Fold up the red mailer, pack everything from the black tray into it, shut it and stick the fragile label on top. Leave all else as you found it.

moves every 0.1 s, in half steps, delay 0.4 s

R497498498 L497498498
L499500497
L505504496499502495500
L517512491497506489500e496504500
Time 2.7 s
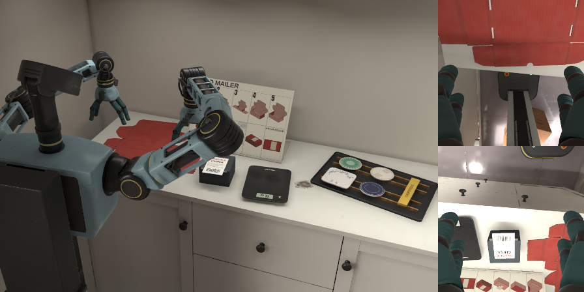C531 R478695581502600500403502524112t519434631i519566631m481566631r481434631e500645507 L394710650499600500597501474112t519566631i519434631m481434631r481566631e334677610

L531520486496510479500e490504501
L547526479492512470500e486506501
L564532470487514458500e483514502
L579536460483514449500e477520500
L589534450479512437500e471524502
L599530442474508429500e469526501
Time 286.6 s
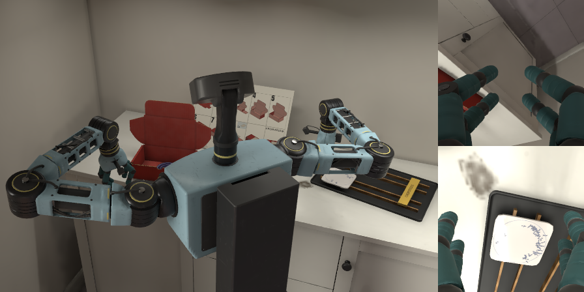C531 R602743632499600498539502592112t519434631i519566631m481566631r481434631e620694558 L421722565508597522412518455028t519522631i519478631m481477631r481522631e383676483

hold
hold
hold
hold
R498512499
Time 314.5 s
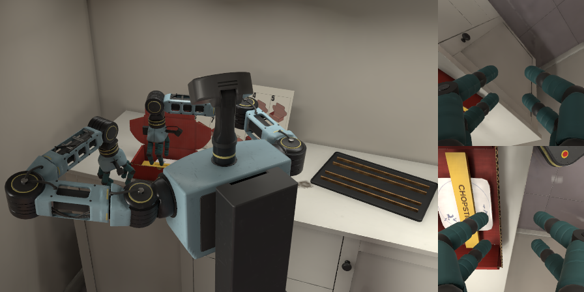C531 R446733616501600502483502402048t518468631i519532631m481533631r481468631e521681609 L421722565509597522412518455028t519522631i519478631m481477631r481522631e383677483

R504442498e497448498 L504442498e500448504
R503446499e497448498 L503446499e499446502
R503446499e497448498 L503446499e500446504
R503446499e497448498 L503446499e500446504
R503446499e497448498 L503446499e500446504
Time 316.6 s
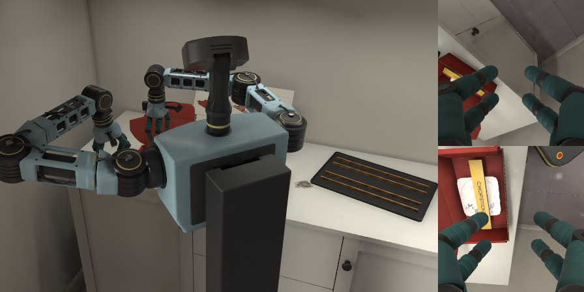C531 R446710618500600502477502403048t518468631i519532631m481533631r481468631e521658607 L418699568509597521410517461028t519522631i519478631m481477631r481522631e376654487

B516559432
B517561430
L500500500 B517561429
B517561430
B516559432
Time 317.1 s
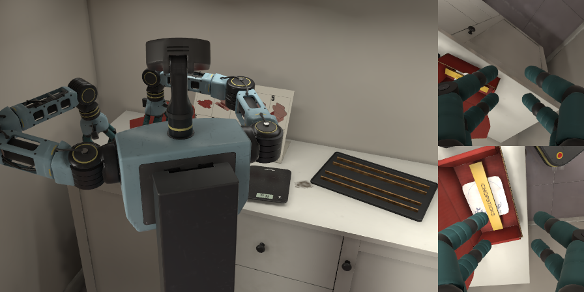C531 R445710622501600502457502410048t518468631i519532631m481533631r481468631e516658597 L407699580514597519404517480028t519522631i519478631m481477631r481522631e351654508

B515555435
B513551440
B512546447
B510540454
B508533463
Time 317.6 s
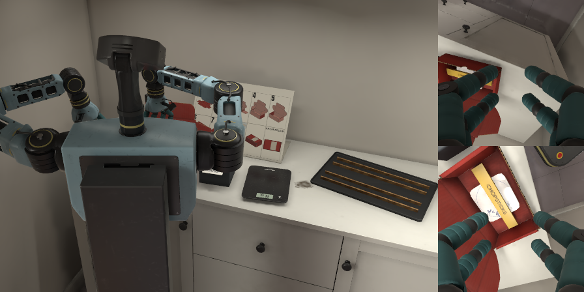C531 R444710629502600502436502424048t518468631i519532631m481533631r481468631e507658586 L397699597518597514402518505028t519522631i519478631m481477631r481522631e325654542

B506525472
B504516481
B502507491
hold
hold
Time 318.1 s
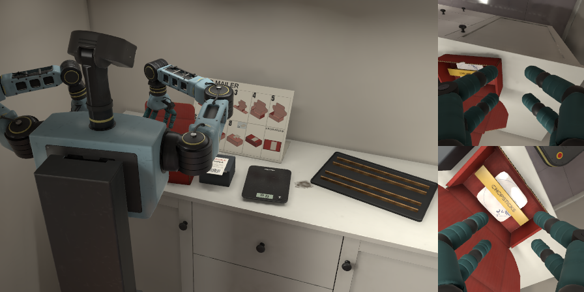C531 R445710633502600501423502436048t518468631i519532631m481533631r481468631e500658579 L393699610521597511404518522028t519522631i519478631m481477631r481522631e313653570

hold
hold
hold
hold
hold
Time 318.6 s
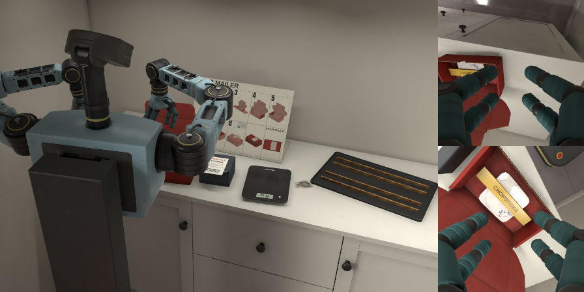C531 R447710633502600501422502438048t518468631i519532631m481533631r481468631e499658578 L394699612521597511405517524028t519522631i519478631m481477631r481522631e311653576

hold
hold
hold
hold
R502492501504494498500t500501500i500498500m500498500r500502500
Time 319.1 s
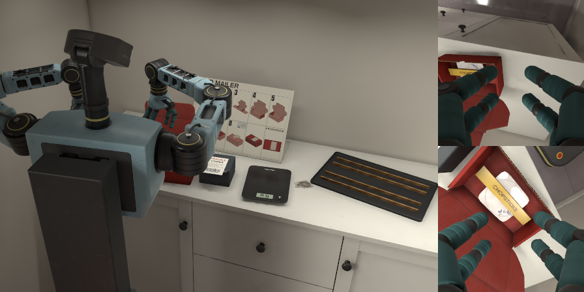C531 R446710634502600501422502438048t518468631i519532631m481533631r481468631e498658579 L393699612521597511405518524028t519522631i519478631m481477631r481522631e311654576

R504486505506486497500t500505499i500492499m500492499r500508499
R508476509513474494500t500502500i500497500m500497500r500503500
R510470515517468491500t500499501i500501501m500501501r500499501
R511466518518462489500t500498501i500503501m500503501
R511464518519460490500
R508462518520458489500i500501500
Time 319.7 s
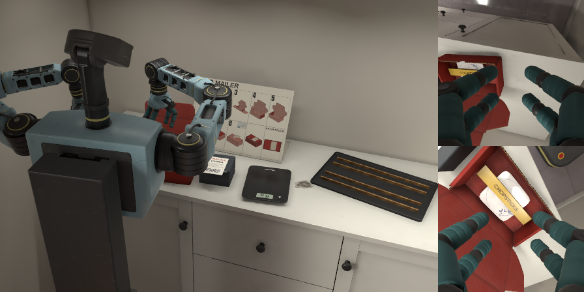C531 R446709634503600503424504436045t518469631i519530631m481530631r481470630e498658578 L393699612521597511405518524028t519522631i519478631m481477631r481522631e311654576

R508462518520458489500
R507462520520458489500
R507464520520458489500
R509466521520460489500
R509468524519460490500
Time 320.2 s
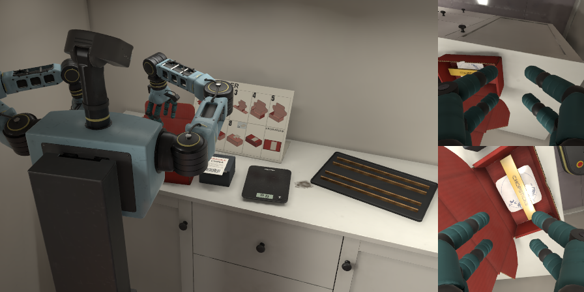C531 R448703638507599515442516420046t518469631i519531631m481531631r481469631e499654578 L393699612521597511405518524028t519522631i519478631m481477631r481522631e311654576

R513468533518464489500
R516468548516468493500e493486500
R520476574510478494500e465492508
R519486594506488497500e439502513
R515510585e435512516
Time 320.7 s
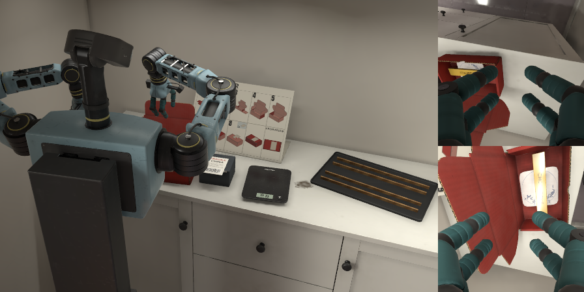C531 R450696644508595531469532410046t518469631i519531631m481531631r481469631e501651577 L393699612521597511405518524028t519522631i519478631m481477631r481522631e311654576

R509532561
R506548529
R503552506
R504538498
hold
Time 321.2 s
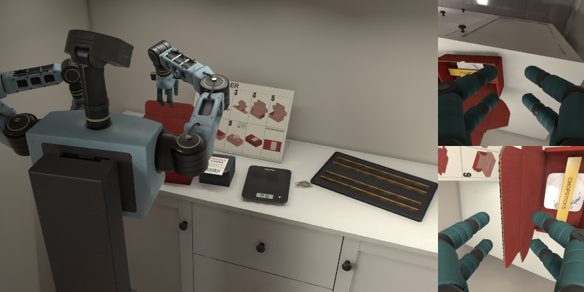C531 R453693658506593537484538409046t518469631i519531631m481531631r481469631e495650578 L393699612521597511405518524028t519522631i519478631m481477631r481522631e311654576

hold
hold
hold
hold
Rt500505500i500495500m500495500r500505500
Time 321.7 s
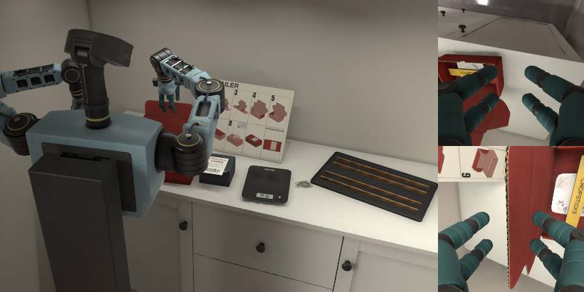C531 R454701662506592538484539409046t518469631i519531631m481531631r481469631e493654579 L393699612521597511405518524028t519522631i519478631m481477631r481522631e311653576

hold
Rt500505500i500495500m500495500r500506500
Rt500505500i500494500m500495500r500506500
Rt500506500i500494500m500495500r500506500
Rt500505500i500494500m500494500r500506500
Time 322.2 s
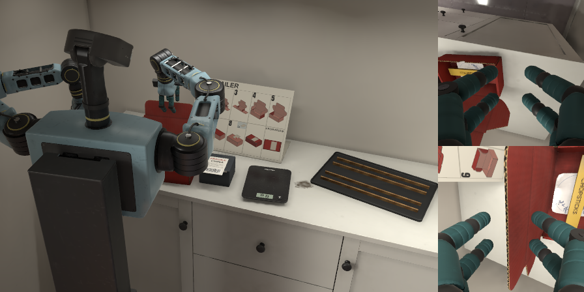C531 R454701662506592538484539409042t518471631i519529631m481529631r481471631e493654579 L393699612521597511405518524028t519522631i519478631m481477631r481522631e311653576

Rt500506500i500494500m500495500r500506500
Rt500505500i500494500m500494500r500506500
Rt500506500i500494500m500494500r500506500
Rt500506500i500494500m500495500r500506500
Rt500506500i500494500m500494500r500506500
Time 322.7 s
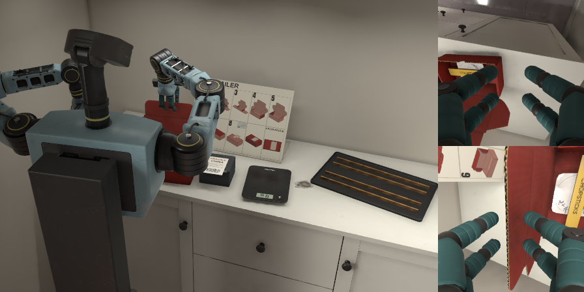C531 R454701662506592538484539409025t518479631i519521631m481521631r481480631e493654579 L393699612521597511405518524028t519522631i519478631m481477631r481522631e311653576

Rt500506500i500494500m500495500r500506500
Rt500506500i500494500m500494500r500506500
Rt500506500i500494500m500494500r500506500
R502500492t500501500i500499500m500494500r500501500
R501502478t500506497i500491496m500492497r500508496
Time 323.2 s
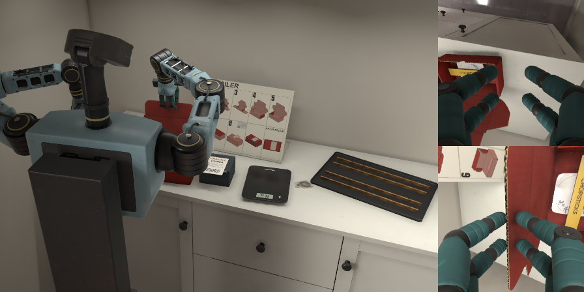C531 R454701662506592538484539409008t518489631i519512631m481513631r481488632e493654579 L393699612521597511405518524028t519522631i519478631m481477631r481522631e311653576

R501504462502500501500t500514492i500479488m500481489r500521488
R499506451507500500500t500521487i500470480m500472481r500531479
R499510446515500497500t500522487i500469479m500471480r500532478
R498518448525500496500t500521488i500470481r500531479
R497526450534500494500i500471481
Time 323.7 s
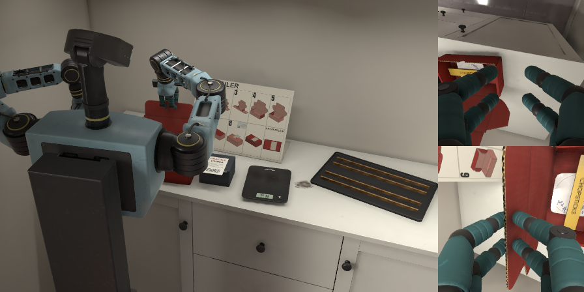C531 R453701661506592538484539409000t518492632i519509631m481508632r481492632e494654579 L393699612521597511405518524028t519522631i519478631m481477631r481522631e311653576

R498536452538500494500m500473482
R499544458541500494500e539506485
R499550465541500494500
R502552473541500494500
R504548481534500494500
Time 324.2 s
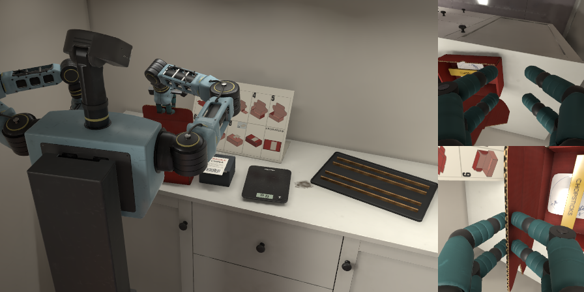C531 R452702652509585552485553416000t518494630i519507630m481506630r481493631e505654576 L393699612521597511405518524028t519522631i519478631m481477631r481522631e311653576

R505536484525500496500t501519489i500470480m500472481
R505524487515500497500i500469479m500471480r500529481
hold
hold
Rt500518490i500468478m500470479r500528482
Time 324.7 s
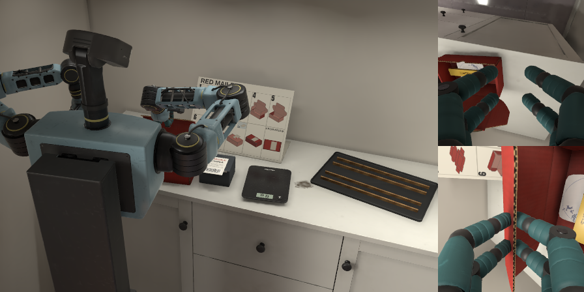C531 R451709646513567573488574434000t518495629i519507631m481507630r481495630e511655574 L393699612521597510405518524028t519522631i519478631m481477631r481522631e311654576

hold
hold
R507518492500500500500t500509496i500482491m500483491r500515492 Lt500498500i500503500m500504499r500497500
R504532486503500499500t501500500i500501500m500501500r500501500 L504500500500502500500t500495499i500508498m500509497r500492498
R504546481t500498500i500502500m500502500r500498500 L506502510502508501500t500499500i500502500m500503500r500498500
R505550484499500502500t500496500i500503499m500503499r500496500 L510504522503518502500i500498501m500498501r500502501
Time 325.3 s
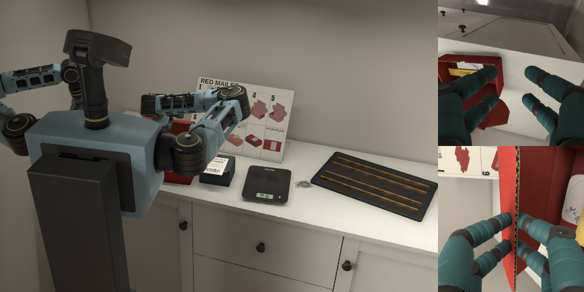C531 R451710645513562577489578439000t518495629i519508631m481507631r481495630e511656573 L393699612521597511405518524028t519522631i519478631m481477631r481522631e311653576

R504550493492500502500t500489500i500509499m500509499r500489500 L514508540506528501500r500504501
R506546501486502504500t500486501i500512499m500511499r500486500 L516510553508538502500
R505538507483502502500t500486501m500510500r500487501 L517512563509544501500
R503526506482500503500t501490501i500504500m500504500r500491500 L518512568511548502500
R501502494487500502500r500495500 L518510568511548502500
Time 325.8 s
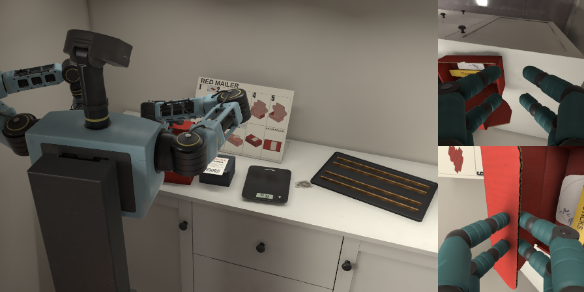C531 R451716643513561578489579440006t518490630i519512631m481512631r481490630e512659574 L394700614521597510406517530024t519520631i519481631m481481631r481519631e312653577

R501474478492500502500t500503500i500494499m500494499r500506499 L521510568511548502500
R515442462491502504500t500510498i500490497m500490497r500514497 L520510565511548502500
R534422457485504510500t500508499i500493498m500493498r500512498 L521510563511550502500
R563422467477506516500t500506499i500495499m500495499 L519512562512550503500e538498531
R587432481468506523500t500503500i500497500m500497500r500505500 L520512565512550503500
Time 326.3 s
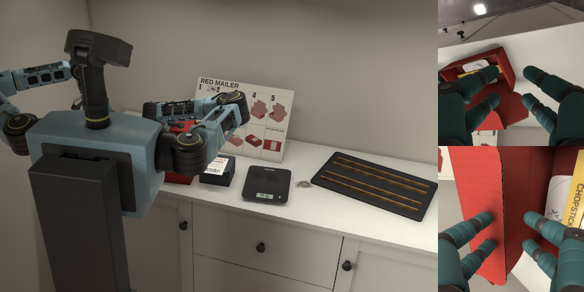C531 R451721643512569572488573432033t519473631i519522631m481521631r481473631e511661574 L397702626523597509419514557025t519521631i519479631m481479631r481521631e317654583

R604442491462508526500t500503500i500497500m500497500r500504500 L520514565512548503500
R612448498461508528500t500497501i500508502m500508502r500494502e569484441 L522514566511548502500
R612460507460508530500 L522514566511548502500
R606474520460508530500 L521514568512548500500
R600496539460508530500 L519512567512548500500
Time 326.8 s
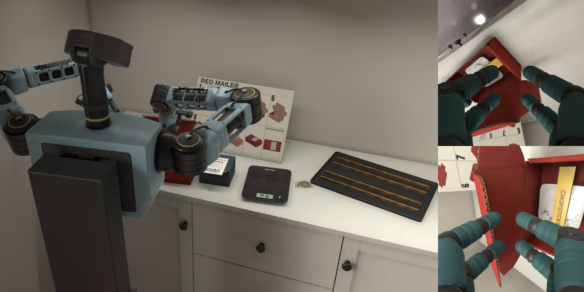C531 R460708637507578562479562424014t519482630i519513629m481512629r481485629e520655568 L401705639525597507443509582026t519521631i519479631m481479631r481521631e324655589

R593516554460508530500 L519514567512548500500
R587532569462508529500 L522516570511546502500
R582544570463508527500 L524520570511540502500
R562548557472506521500 L528522567508528502500
R542548536482506515500 L530524557
